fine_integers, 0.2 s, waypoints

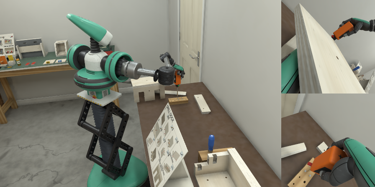R 467 -355 212, 0 1 -100, 86 -51 0, 36, tips 15 23 124, 24 73 125, 7 74 126, -10 43 56, -22 41 51. L 402 -115 102, -71 -70 9, -71 71 -2, 13, tips 14 -30 124, 18 -58 125, 4 -58 125, -14 -58 122, -27 -57 109. Base. Camera -924 -1190 971, 66 58 -48, 63 -78 -8
46696,-35488,21246,-27238,-15523,-60,3595,1546,2268,12415,2360,7301,12534,666,7425,12563,-977,4267,5589,-2183,4137,5131,40155,-11451,10246,5636,-14056,6487,1285,1443,-3032,12398,1819,-5805,12520,374,-5830,12503,-1364,-5839,12205,-2672,-5689,10868,0,0,0

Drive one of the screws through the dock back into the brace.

46790,-35635,20635,-27306,-15550,-142,2153,1884,5671,11211,2164,5410,12028,563,5803,11972,-996,4123,5699,-2141,4122,5199,39999,-11527,10335,5663,-14063,6380,0,2312,-6793,10593,2005,-3991,11758,462,-4811,12002,-1201,-5472,12007,-2599,-5457,10795,11,14,4
